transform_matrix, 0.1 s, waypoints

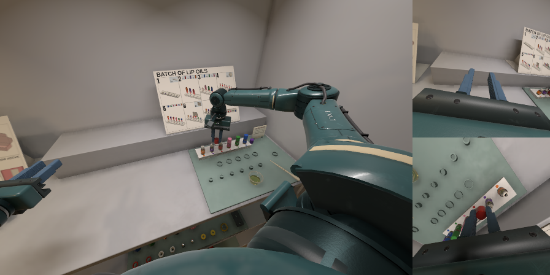R 482 -410 120, 0 1 -100, 75 66 0, 22. L 562 141 244, 86 -50 -14, -50 -86 0, 32. Base. Head -37 38. Camera 98 -53 536, 63 -48 -61, -61 -79 0
right matrix: -0.662 0.749 0.000 0.482 0.749 0.662 0.006 -0.410 0.005 0.004 -1.000 0.120; gripper: 0.022
left matrix: 0.122 -0.503 0.856 0.562 -0.067 -0.864 -0.498 0.141 0.990 0.003 -0.139 0.244; gripper: 0.032
base: 0.000 0.000 0.000
head: -0.654 0.659

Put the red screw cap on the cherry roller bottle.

right matrix: -0.927 0.375 0.005 0.487 0.375 0.927 0.002 -0.438 -0.004 0.003 -1.000 0.123; gripper: 0.013
left matrix: 0.127 -0.496 0.859 0.562 -0.057 -0.868 -0.493 0.141 0.990 0.014 -0.138 0.245
head: -0.652 0.659
